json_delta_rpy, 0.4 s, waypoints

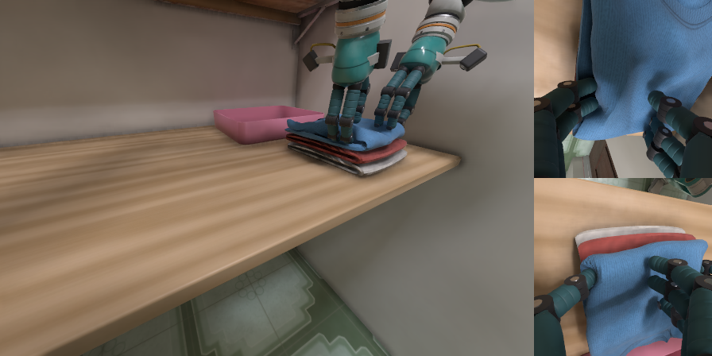R 577 -237 873, -20 29 -94, -62 70 35, 53, tips 0 -36 146, 12 34 147, -12 34 146. L 551 -144 874, 30 -23 -93, 74 -56 38, 53, tips 0 36 145, 12 -35 146, -12 -35 147. Base. Head 2 28. Camera 188 3 951, 88 3 -47, 3 -100 0

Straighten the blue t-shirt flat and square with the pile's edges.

{"right": {"position": {"x": -0.6, "y": 1.6, "z": 0.0}, "rotation": {"roll": 0.6, "pitch": 0.6, "yaw": 0.0}, "thumb": {"thumb_x": 0.0, "thumb_y": 0.8, "thumb_z": 0.0}, "index": {"index_x": 0.0, "index_y": -0.2, "index_z": -0.1}, "middle": {"middle_x": 0.0, "middle_y": 0.1, "middle_z": -0.1}}, "left": {"position": {"x": 3.1, "y": -3.1, "z": -1.2}, "rotation": {"roll": -0.1, "pitch": -0.1, "yaw": 0.0}, "thumb": {"thumb_x": 0.0, "thumb_y": 0.2, "thumb_z": 0.0}, "index": {"index_x": 0.0, "index_y": 0.2, "index_z": 0.8}, "middle": {"middle_x": 0.0, "middle_y": 0.9, "middle_z": -1.1}}, "base": {"forward": 0.0, "left": 0.1, "turn_left": 0.0}, "head": {"pan": -0.1, "tilt": 0.0}}
